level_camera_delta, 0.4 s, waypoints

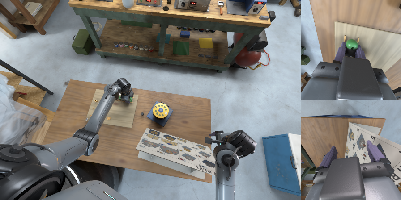R 330 713 39, 0 100 0, 5 0 -100, 94. L -158 885 367, 0 100 0, -16 0 -99, 34. Base. Camera 912, 0 93 38, 100 0 0

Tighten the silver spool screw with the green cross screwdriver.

R500497500 L500497500500500500494
